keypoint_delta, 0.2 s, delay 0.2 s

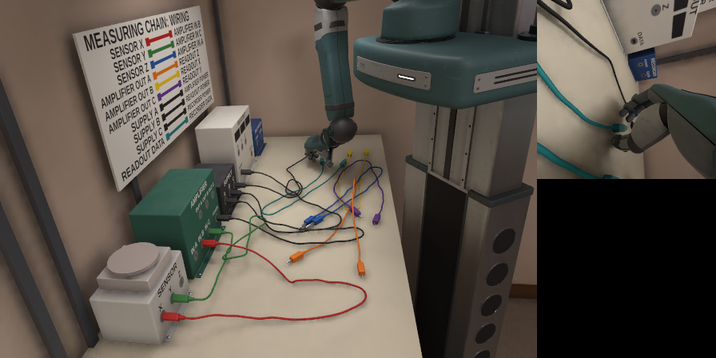R 125 549 1236, 24 83 51, -75 -17 64, 34, tips 13 23 124, 24 72 126, 6 72 125. Base. Camera 567, -4 44 90, 100 9 0

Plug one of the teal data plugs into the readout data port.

R500502500482496515518504485t503516497i499491498m500492498 B500500500
